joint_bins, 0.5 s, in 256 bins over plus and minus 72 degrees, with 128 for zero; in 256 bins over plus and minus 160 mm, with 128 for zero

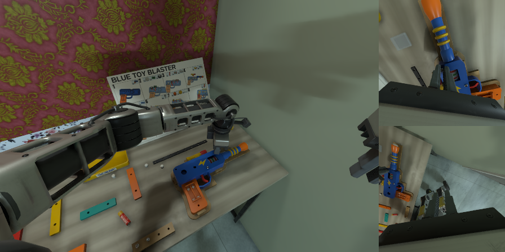R joints -19 126 23 130 -63 69 -117, 322 -269 287, 0 0 -100, -26 -97 0, 15. L joints 64 3 -80 60 -117 85 154, 494 -12 55, 0 0 -100, -99 -13 0, 8. Torso joints 470. Base. Head 12 45. Camera 120 17 546, 69 15 -71, 21 -98 0

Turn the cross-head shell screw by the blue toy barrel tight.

128 128 128 128 128 128 128 36 131 128 122 128 134 125 69 15 128 128 128 128 128 128
